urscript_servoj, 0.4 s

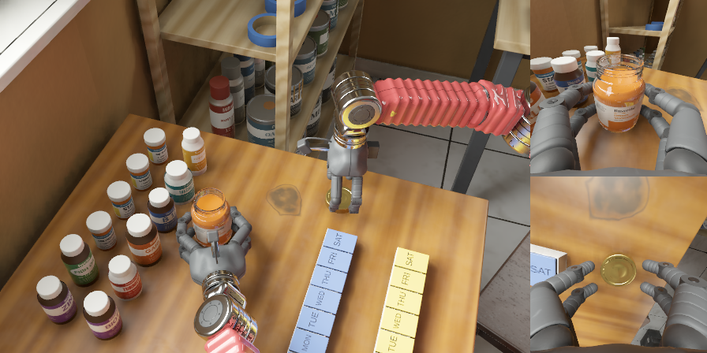R joints 116 70 -87 96 -86 100 -81, 551 -450 31, 0 0 -100, 29 -96 0, 64, tips 19 -40 141, 18 40 141, -18 40 141, -18 -40 141. L joints 110 -9 -113 50 -133 -6 -32, 755 -290 48, 46 -86 -22, -88 -47 0, 62, tips 18 39 146, 18 -39 147, -18 -38 146, -18 38 146. Torso joints 172. Camera 464 259 885, 21 -62 -76, -95 -32 0
servoj([2.0306, 1.2223, -1.5231, 1.6728, -1.5039, 1.7437, -1.4126]) # right
rq_move(125) # right
set_thumb([0.019, -0.040, 0.141]) # right
set_index([0.018, 0.040, 0.141]) # right
set_middle([-0.018, 0.040, 0.141]) # right
set_ring([-0.018, -0.040, 0.141]) # right
servoj([1.9181, -0.1573, -1.9695, 0.8716, -2.3150, -0.1118, -0.5587]) # left
rq_move(129) # left
set_thumb([0.018, 0.039, 0.146]) # left
set_index([0.018, -0.039, 0.147]) # left
set_middle([-0.018, -0.038, 0.146]) # left
set_ring([-0.018, 0.038, 0.146]) # left
set_torso([0.172])

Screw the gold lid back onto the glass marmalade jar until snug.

servoj([1.9889, 1.2294, -1.5336, 1.6872, -1.5214, 1.6971, -1.4090]) # right
rq_move(148) # right
set_thumb([0.019, -0.034, 0.140]) # right
set_index([0.018, 0.031, 0.140]) # right
set_middle([-0.018, 0.031, 0.140]) # right
set_ring([-0.018, -0.031, 0.140]) # right
servoj([1.9154, -0.1554, -1.9634, 0.8730, -2.3174, -0.1103, -0.5646]) # left
rq_move(159) # left
set_thumb([0.018, 0.003, 0.134]) # left
set_index([0.018, 0.011, 0.125]) # left
set_middle([-0.018, 0.010, 0.128]) # left
set_ring([-0.018, -0.011, 0.126]) # left
